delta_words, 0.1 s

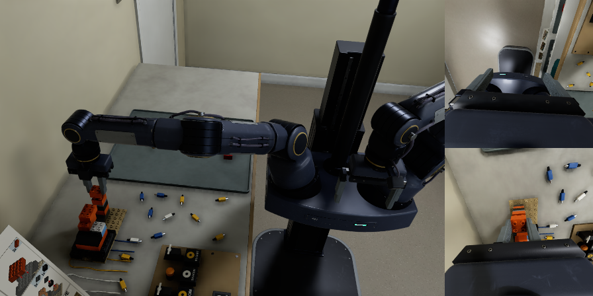R -334 786 747, 1 100 0, 99 -1 -12, 31. L 360 642 597, 0 100 0, -99 0 12, 110. Base. Camera 906, 2 64 77, 100 -4 0

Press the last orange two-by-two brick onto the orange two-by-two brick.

R right 1 down 1 close 30 L right 0 tipaway 0 B500500500
